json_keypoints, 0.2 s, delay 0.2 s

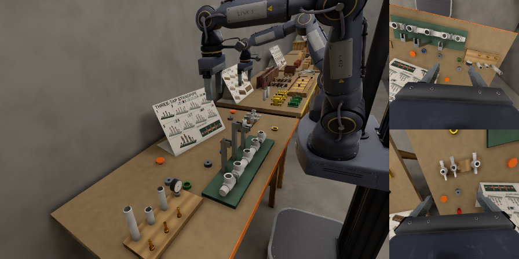R 522 -360 281, 0 0 -100, 23 97 0, 110. L 447 308 418, 0 0 -100, 1 100 0, 72. Base. Camera 173 936 628, 45 -77 -45, -88 -46 -9
{"right": {"points": [522.3, -359.7, 401.2, 507.2, -423.0, 281.2, 537.2, -296.5, 281.2]}, "left": {"points": [447.2, 308.4, 538.0, 446.9, 353.9, 417.8, 446.4, 261.9, 418.2]}, "base": [0.0, 0.0, 0.000]}

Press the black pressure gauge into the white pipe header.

{"right": {"points": [522.0, -359.9, 401.3, 506.8, -423.1, 281.3, 536.9, -296.6, 281.3]}, "left": {"points": [489.0, 349.3, 460.2, 490.8, 395.6, 340.4, 487.6, 303.7, 340.1]}}
